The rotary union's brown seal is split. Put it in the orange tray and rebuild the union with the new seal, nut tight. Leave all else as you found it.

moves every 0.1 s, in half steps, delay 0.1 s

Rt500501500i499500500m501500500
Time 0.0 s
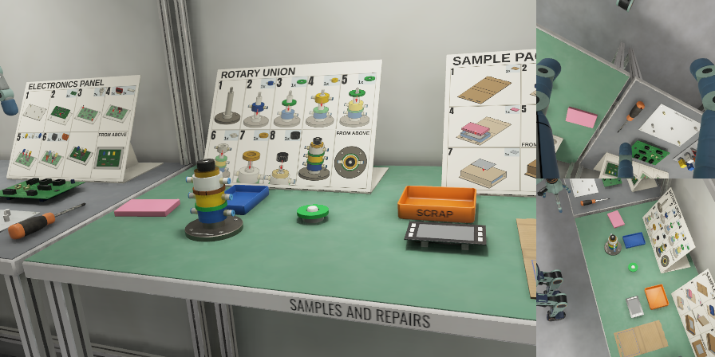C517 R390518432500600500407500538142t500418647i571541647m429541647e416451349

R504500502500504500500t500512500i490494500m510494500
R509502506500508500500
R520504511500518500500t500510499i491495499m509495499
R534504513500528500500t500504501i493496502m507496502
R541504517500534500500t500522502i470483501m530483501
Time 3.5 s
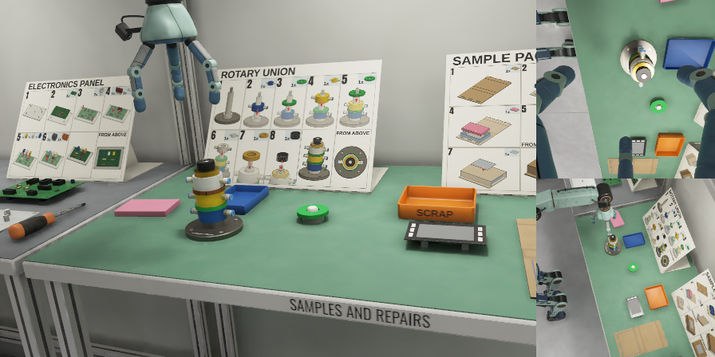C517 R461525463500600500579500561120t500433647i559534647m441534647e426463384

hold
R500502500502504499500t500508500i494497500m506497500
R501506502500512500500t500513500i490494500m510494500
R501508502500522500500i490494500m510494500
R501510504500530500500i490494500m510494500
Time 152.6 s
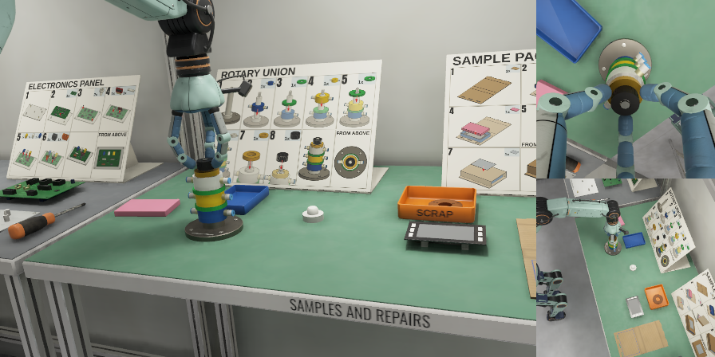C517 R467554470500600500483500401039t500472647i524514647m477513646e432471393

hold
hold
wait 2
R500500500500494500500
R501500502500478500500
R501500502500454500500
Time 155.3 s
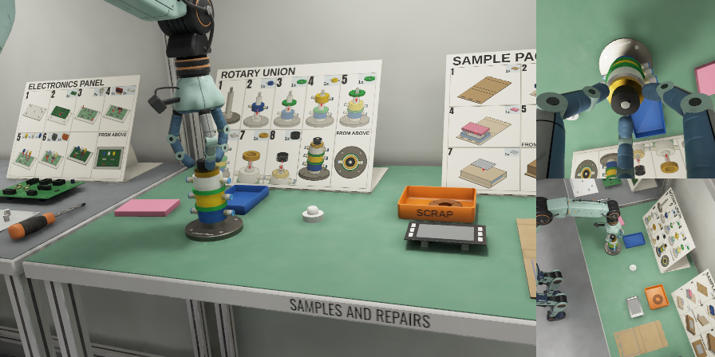C517 R467554470500600500453500588042t500471647i525515647m475514646e432471394

R501500502500396500500
R498500501500396500500
R500500500500392500500
R500500500500392500500
R500500500500394500500
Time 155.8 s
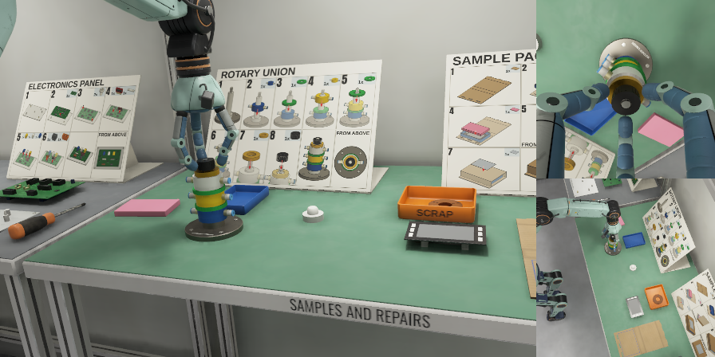C517 R467554470500600500400500509042t500471647i525515647m475514646e432472394

R500500500500398500500
R502502499500402500500
R502502499500418500500
R500500500500440500500
R500498500500466500500
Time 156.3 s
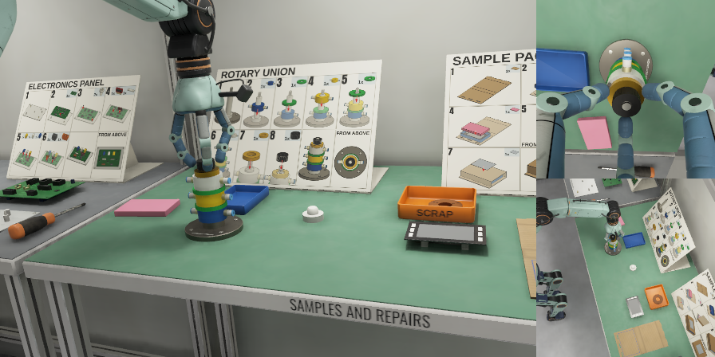C517 R468554470500600499429500430042t500471647i525515647m475514646e432472394

hold
hold
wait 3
R500502500
R500504500
hold
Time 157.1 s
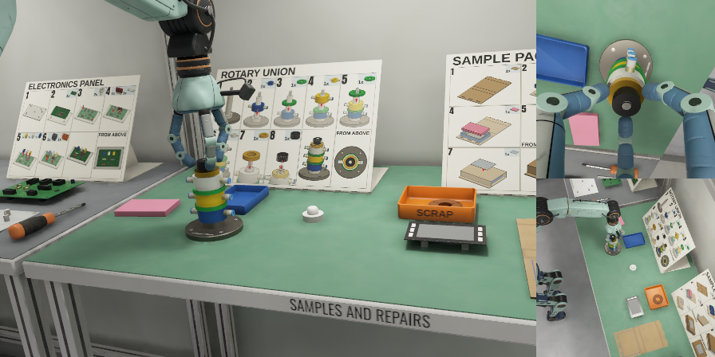C517 R468554470500600500436500423042t500471647i525515647m475514646e432472394

hold
hold
Rt500505500i496497500m504498500
hold
Rt500505500i496497500
Rt500505500i495497500m504498500
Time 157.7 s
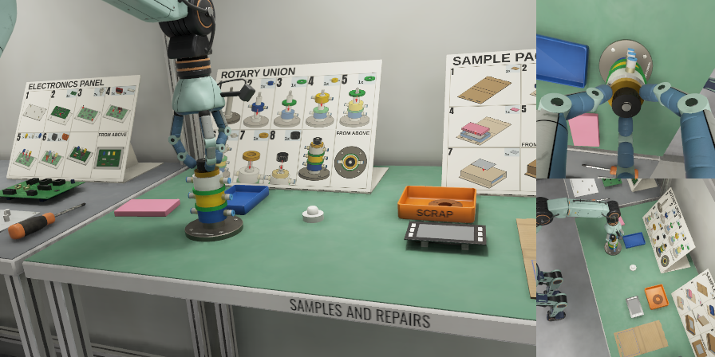C517 R468555470500600500436500423034t500475647i522513647m478513646e432472394

Rt500505500i495498500m504498500
Rt500505500i495498500
Rt500501500i498499499m501500500
Rt500510495i486492493m513493494
Rt500520489i475485483m525486485
Rt500526485i468481476m531482478
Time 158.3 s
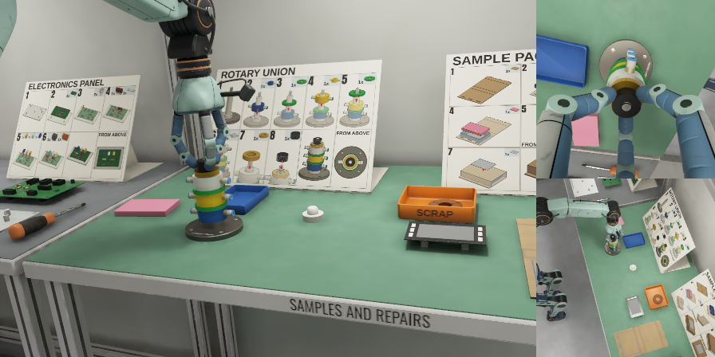C517 R468555470500600500436500423026t500480646i518511647m481511646e432472394

Rt500524486i469482477
hold
Ri469482478
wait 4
R497496500
hold
hold
hold
R497496500500502500500
R497496500500512500500
R497496500500528500500
R497496500500556500500
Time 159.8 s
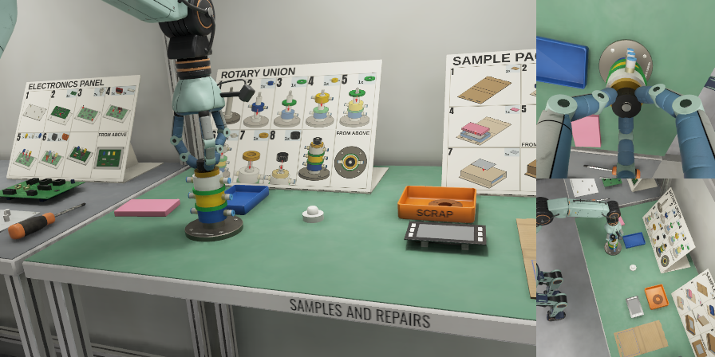C517 R468555470500600499433500426024t500481646i518510646m482511645e432472394

R497496500500580500500
R497496500500592500500
R497496500500598500500
R497496500502600499500
R497496500502600499500
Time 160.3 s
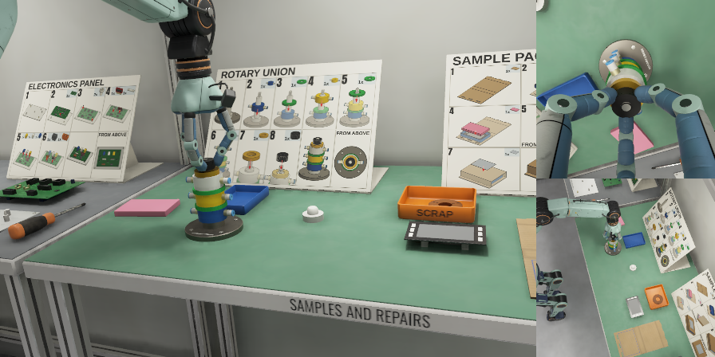C517 R468555470500600499401500488024t500481646i518509646m482511645e432472394

R497496500500600500500
R498496501501602502500
R497496502500602500500i468484478
R497496502500602500500
R497496502500600500500
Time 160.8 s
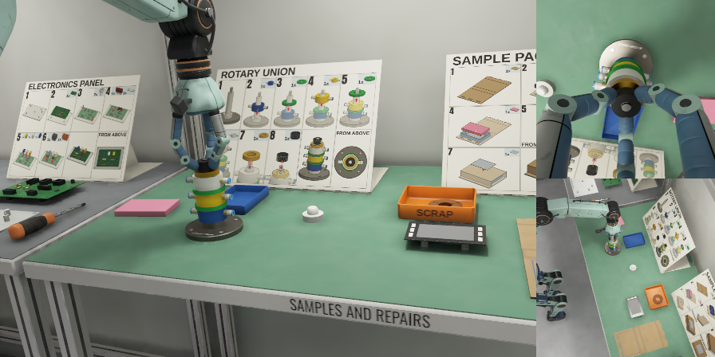C517 R467555470500600499431500572024t500481646i518509646m482511645e432472394

R498496504502600499500
R498496504502602499500
R500496503502600499500
R500496503500600500500
R500496503500602500500
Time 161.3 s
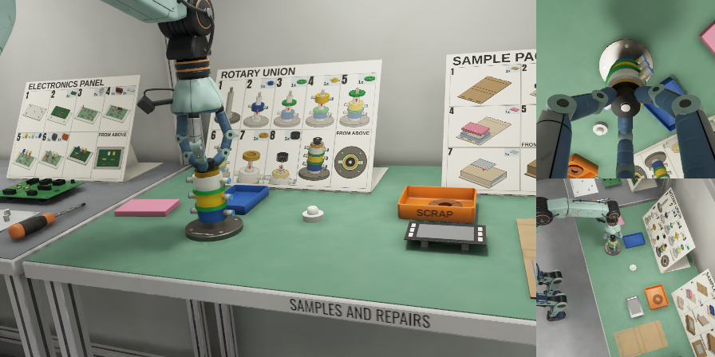C517 R467555470500600500516500599024t500480646i518509646m482510645e432472394

R500496503502600499500
R501496504502600499500
R500496503502600499500
R501496502502600499500
R501494502500600500500
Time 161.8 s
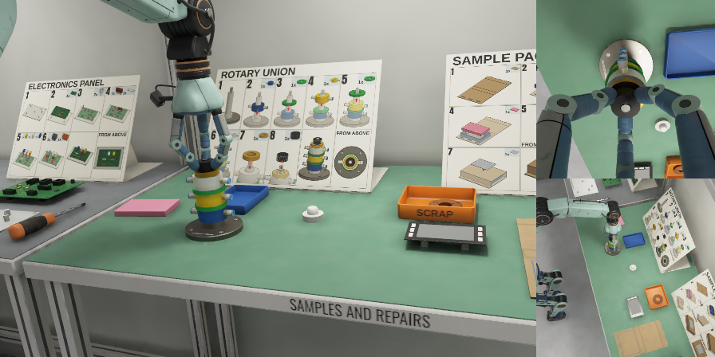C517 R467555470500600500589500545024t500481646i517510646m482510646e432472394

R501494502500600500500
R501494502502600499500
R500494500502600499500
R500494500500600500500
R502494499500600500500
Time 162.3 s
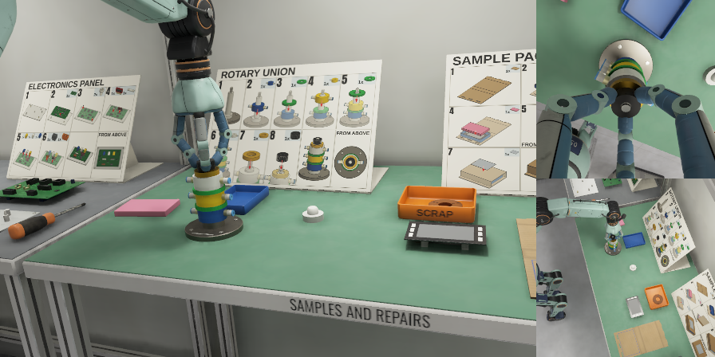C517 R467555470500600500585500447024t500481646i517510646m482511646e432472394

R500494500499600498500
R500494500499598498500
R500494500500594500500
R499494498502588499500
R499494498502568499500
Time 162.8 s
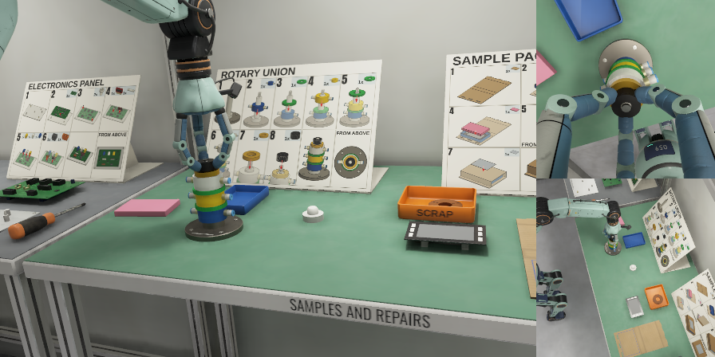C517 R468555470500600499519499402024t500481646i518510646m482511646e432472394

R500494500500542500500
R500494500500520500500i469484478m529482479
hold
hold
Rt500519490i476487485m523486485
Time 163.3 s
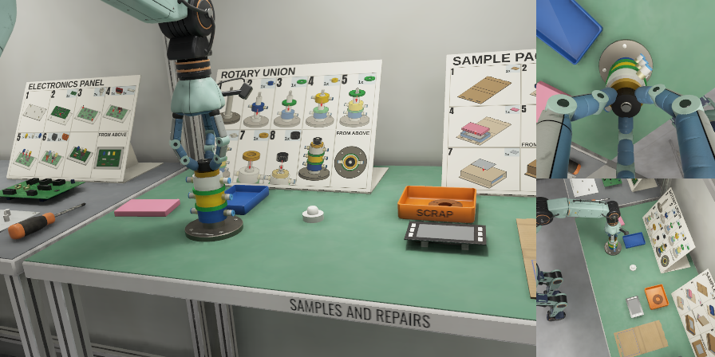C517 R468555470500600500483500401024t500481646i518510646m482511646e432471394

R497494500t500507497i491495496m508495496
Rt500499500i501500500m499500500
Rt500497500i502501500m497501500
Rt500495500i503502500m496502500
Rt500493500i505504499m494504500
Rt500494500i506504499m496503500
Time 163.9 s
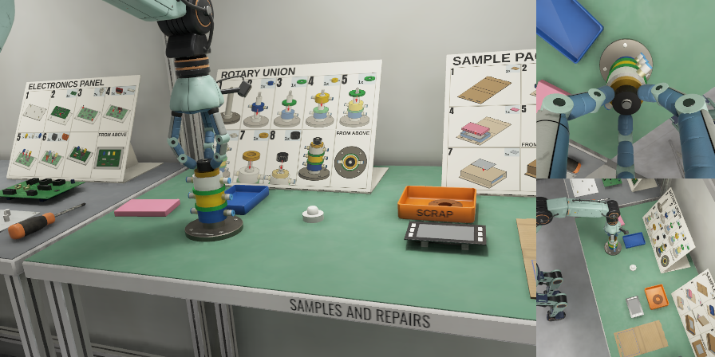C517 R467554470501600500483500401035t500475646i522512647m477513646e431471393

Ri503502500m498502501
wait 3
Rt500500501
hold
R500500500500488500500
R500500500498470501500
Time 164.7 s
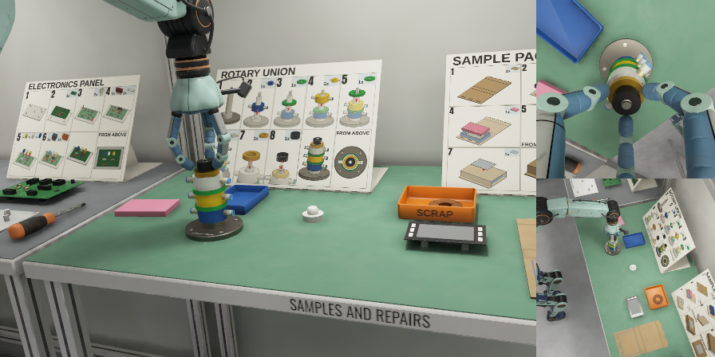C517 R467554470500600500484500401042t500471647i525514647m475515647e432471394

R500500500498444501500
R500500500500422500500
R500500500500408500500
R500498500500400500500
R500500500500400500500
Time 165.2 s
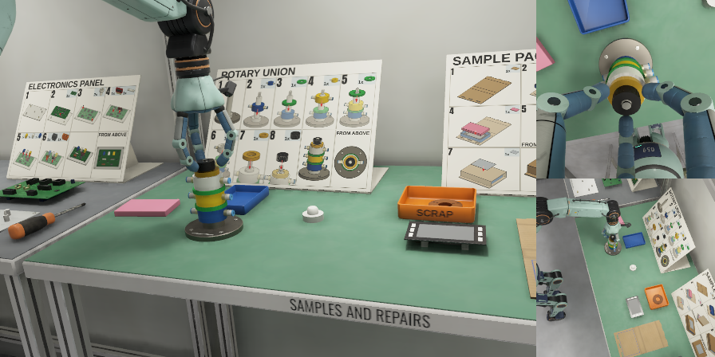C517 R467554470500600499548499412041t500471647i525514647m475515647e432472394

R500500500501400502500
R498500501501400502500
R498500501500400500500
R500500500500400500500
R500500500500398500500
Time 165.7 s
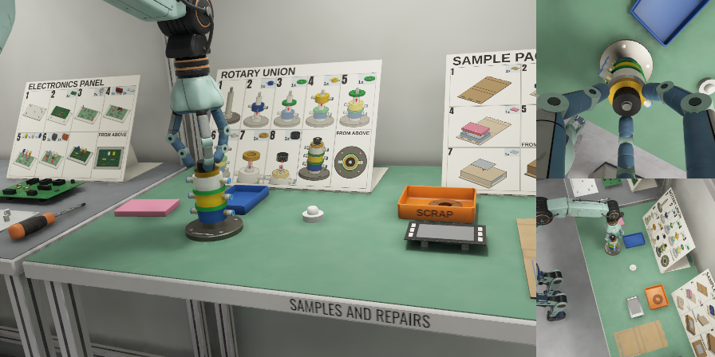C517 R467554470500600500599500487041t500471647i525514647m475515647e432471394

R500500500500400500500
R500500500500398500500
R502500499500400500500
R502500499498400501500
R500500500498398501500
